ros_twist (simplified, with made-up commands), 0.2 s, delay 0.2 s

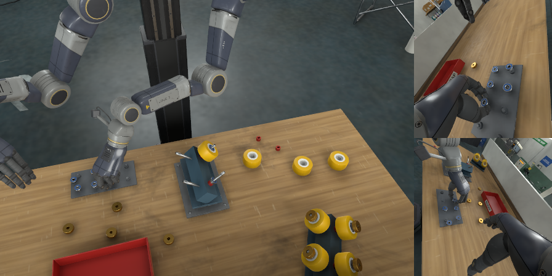R 389 -492 153, 0 1 -100, 71 70 0, 96, tips 15 -12 123, 21 106 124, 4 106 125, -13 107 122, -28 104 102. L 397 -269 25, 0 -1 -100, -70 71 -1, 14, tips 16 -33 124, 24 -61 125, 6 -63 125, -10 -40 60, -21 -40 54. Base. Camera 1010 -122 870, -63 16 -76, 25 97 0

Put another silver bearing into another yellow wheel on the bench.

right_twist: {linear: {x: 0.000, y: 0.000, z: 0.000}, angular: {x: 0.00, y: 0.00, z: 0.00}}
right_gripper: {position: 0.096}
right_thumb: {thumb_x: 0.000, thumb_y: 0.000, thumb_z: 0.000}
right_index: {index_x: 0.000, index_y: 0.000, index_z: 0.000}
right_middle: {middle_x: 0.000, middle_y: 0.000, middle_z: 0.000}
right_ring: {ring_x: 0.000, ring_y: 0.000, ring_z: 0.000}
right_little: {little_x: 0.000, little_y: 0.000, little_z: 0.000}
left_twist: {linear: {x: 0.001, y: 0.001, z: 0.015}, angular: {x: 0.00, y: 0.00, z: 0.00}}
left_gripper: {position: 0.000}
left_thumb: {thumb_x: 0.000, thumb_y: 0.000, thumb_z: 0.000}
left_index: {index_x: 0.000, index_y: 0.000, index_z: 0.000}
left_middle: {middle_x: 0.000, middle_y: 0.000, middle_z: 0.000}
left_ring: {ring_x: 0.000, ring_y: -0.004, ring_z: -0.007}
left_little: {little_x: -0.002, little_y: -0.005, little_z: -0.004}
cmd_vel: {linear: {x: 0.000, y: 0.000}, angular: {z: 0.00}}
